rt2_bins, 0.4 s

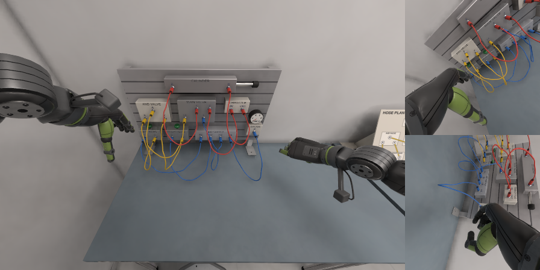R 474 -363 1035, 64 -30 -71, 42 91 0, 10, tips 17 29 106, 18 65 108, 6 43 74, -10 40 66, -21 39 60. L 391 234 1181, 0 0 -100, -100 1 0, 96, tips 15 12 123, 21 -105 124, 4 -106 125, -12 -107 121, -28 -103 103. Base. Head 0 40. Camera 108 2 1446, 76 0 -65, 0 -100 0

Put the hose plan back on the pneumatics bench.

0 128 128 128 127 128 128 226 128 128 128 128 128 128 128 128 128 128 128 128 128 128 128 127 128 128 128 128 128 0 128 128 128 128 128 128 128 128 128 128 128 128 128 128 128 112 91 128 128 128
